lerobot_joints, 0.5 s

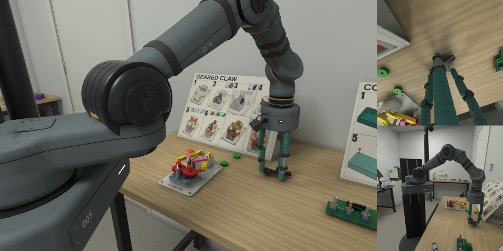R joints -25 -19 53 83 -13 51 -45, 519 373 29, 1 0 -100, 97 -24 1, 57. Torso joints 747. Base. Camera 324 -262 399, -9 94 -34, 100 8 -4
{"j1.pos": -24.9, "j2.pos": -19.3, "j3.pos": 53.1, "j4.pos": 82.9, "j5.pos": -13.4, "j6.pos": 50.6, "j7.pos": -45.2, "grip.pos": 44, "t1.pos": 747.0, "forward.pos": 0.0, "left.pos": 0.0, "turn_left.pos": 0.0}

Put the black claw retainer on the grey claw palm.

{"j1.pos": -28.4, "j2.pos": -21.3, "j3.pos": 37.0, "j4.pos": 102.1, "j5.pos": -12.4, "j6.pos": 47.4, "j7.pos": -9.1, "grip.pos": 35, "t1.pos": 746.9, "forward.pos": 0.0, "left.pos": 0.0, "turn_left.pos": 0.0}
